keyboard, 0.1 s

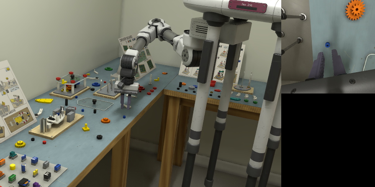R -21 603 1484, 1 100 -1, -100 1 8, 19. Base. Camera 661, 3 34 94, 100 -9 0

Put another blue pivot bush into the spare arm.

> f4 s2 z7
